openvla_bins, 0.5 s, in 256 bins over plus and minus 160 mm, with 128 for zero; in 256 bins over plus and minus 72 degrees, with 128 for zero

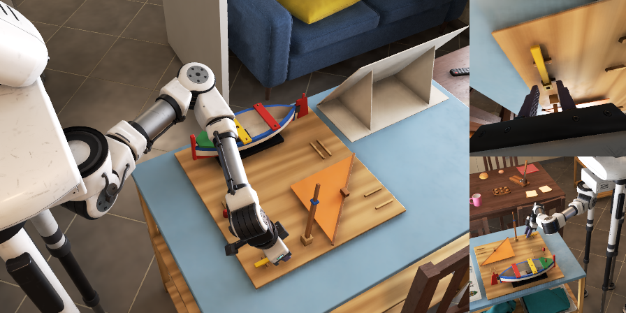R 116 234 1159, 38 43 82, -48 -67 57, 35. Base. Camera 1073, -1 -66 -76

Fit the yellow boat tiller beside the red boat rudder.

128 128 129 127 128 128 18 128 128 128
